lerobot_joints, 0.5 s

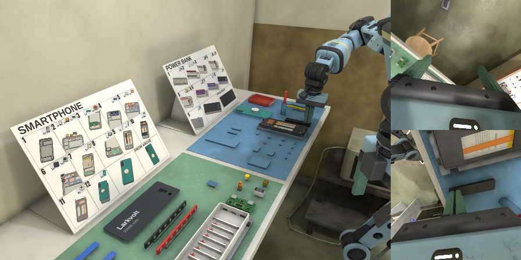R joints 45 91 -55 137 -113 69 -18, 272 -386 850, 0 -1 -100, 93 -36 0, 3. L joints 124 93 -90 138 -80 100 -119, 290 389 1041, 0 0 -100, -25 97 0, 110. Torso joints 454. Base. Camera 530 855 1418, 16 -87 -46, -98 -17 0
{"right_j1.pos": 44.9, "right_j2.pos": 90.7, "right_j3.pos": -55.2, "right_j4.pos": 136.7, "right_j5.pos": -113.5, "right_j6.pos": 69.1, "right_j7.pos": -18.2, "right_grip.pos": 2, "left_j1.pos": 124.0, "left_j2.pos": 93.1, "left_j3.pos": -89.9, "left_j4.pos": 138.3, "left_j5.pos": -80.4, "left_j6.pos": 99.5, "left_j7.pos": -119.2, "left_grip.pos": 100, "t1.pos": 454.2, "forward.pos": 0.0, "left.pos": 0.0, "turn_left.pos": 0.0}

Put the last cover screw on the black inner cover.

{"right_j1.pos": 45.2, "right_j2.pos": 91.3, "right_j3.pos": -54.9, "right_j4.pos": 137.2, "right_j5.pos": -112.8, "right_j6.pos": 69.2, "right_j7.pos": -18.2, "right_grip.pos": 0, "left_j1.pos": 123.9, "left_j2.pos": 93.1, "left_j3.pos": -89.9, "left_j4.pos": 138.3, "left_j5.pos": -80.4, "left_j6.pos": 99.5, "left_j7.pos": -119.3, "left_grip.pos": 100, "t1.pos": 454.2, "forward.pos": 0.0, "left.pos": -0.1, "turn_left.pos": 0.0}
